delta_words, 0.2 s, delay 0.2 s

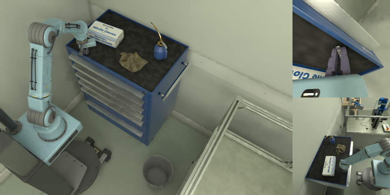R -365 1122 1047, 0 100 0, -96 0 -27, 9. Base. Camera 2095, 2 85 53, 100 -2 0

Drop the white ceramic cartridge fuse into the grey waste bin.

R up 16 close 9
